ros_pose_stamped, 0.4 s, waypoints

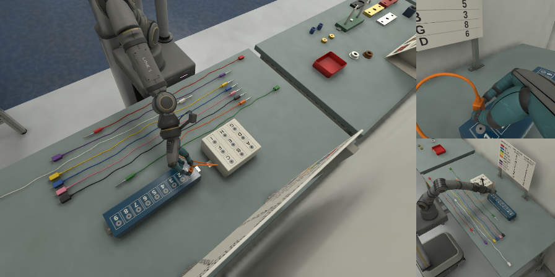R 615 -174 101, 63 32 -71, 45 -89 0, 5, tips 12 27 105, 13 52 106, 5 38 52. Base. Camera 802 -329 747, -33 37 -87, 62 78 10
pose: {position: {x: 0.6145, y: -0.1741, z: 0.1006}, orientation: {x: -0.898, y: -0.217, z: -0.372, w: 0.088}}
gripper: {position: 0.0048}
thumb: {thumb_x: 0.0123, thumb_y: 0.0273, thumb_z: 0.1048}
index: {index_x: 0.0128, index_y: 0.0515, index_z: 0.1062}
middle: {middle_x: 0.0054, middle_y: 0.0380, middle_z: 0.0523}
base: {forward: 0.0000, left: 0.0000, turn_left: 0.000}

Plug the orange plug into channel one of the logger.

pose: {position: {x: 0.6129, y: -0.1731, z: 0.0847}, orientation: {x: -0.897, y: -0.217, z: -0.376, w: 0.088}}
gripper: {position: 0.0000}
thumb: {thumb_x: 0.0139, thumb_y: 0.0392, thumb_z: 0.1015}
index: {index_x: 0.0147, index_y: 0.0394, index_z: 0.1023}
middle: {middle_x: 0.0053, middle_y: 0.0380, middle_z: 0.0522}
base: {forward: 0.0002, left: -0.0001, turn_left: 0.000}
